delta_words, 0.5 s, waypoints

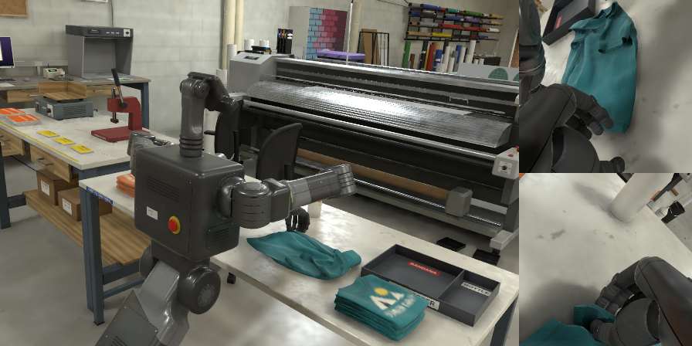R 172 760 1616, 0 100 0, 58 0 82, 11, tips 15 34 125, 21 61 125, 4 59 126, -12 61 122, -28 63 109. L -35 696 1561, 0 100 0, -93 0 36, 35, tips 15 -22 124, 21 -72 126, 4 -72 125, -13 -73 121, -27 -75 109. Base. Camera 778, 2 31 95, 100 -6 0

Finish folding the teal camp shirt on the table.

R left 1 down 1 near 2 tipaway 0 close 10t500513499i500490500m500488499r500490500l500492500 L right 0 open 1t500500500i500500500m500500500r500500500l500500500 B499500500
